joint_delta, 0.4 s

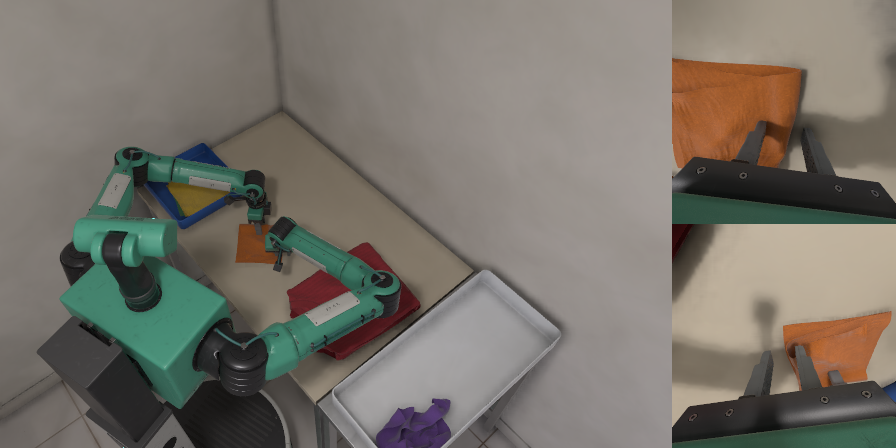R joints 78 25 -97 106 -115 66 -129, 545 11 40, 21 25 -95, -58 81 9, 29. L joints 82 33 -100 90 -95 75 -5, 611 155 13, -3 -2 -100, 89 45 -4, 45. Torso joints 635. Base. Camera -252 -698 1543, 52 33 -79, 53 -85 0

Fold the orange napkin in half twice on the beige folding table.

R540471490496530564471506 L496499497498496496498499
